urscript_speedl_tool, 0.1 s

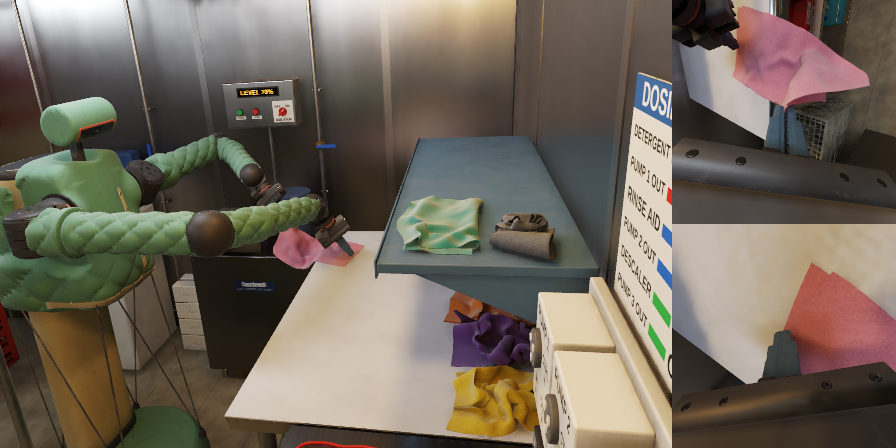R -8 727 1707, 53 84 11, -82 54 -17, 0. L -221 648 1865, 59 75 -30, -67 67 33, 2. Base. Camera 1646, -3 34 94, 100 8 0

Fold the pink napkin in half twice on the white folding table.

speedl(in_tool([-0.001, 0.003, 0.004, 0.00, 0.00, 0.00]), a=5) # right
rq_move(255) # right
speedl(in_tool([0.000, 0.000, 0.000, 0.00, 0.00, 0.00]), a=5) # left
rq_move(255) # left
set_base([0.000, 0.000, 0.00])
